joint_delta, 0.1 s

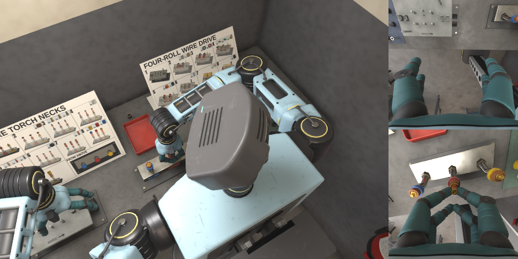R joints 82 11 -95 107 -99 86 18, 335 42 159, 0 -1 -100, -20 -98 1, 4, tips 19 -8 131, 19 12 131, -19 5 130, -19 -5 130. L joints 63 125 -43 142 -62 92 -66, 244 374 333, 0 0 -100, 0 -100 0, 112, tips 19 66 131, 19 -66 131, -19 -66 131, -19 66 131. Torso joints 784. Base. Camera -88 165 1079, 45 -23 -86, -49 -87 -2

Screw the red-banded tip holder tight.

R491491513484493509699496t501515493i499475487m500478487r500522486 L499499500500499500501500 B500500500
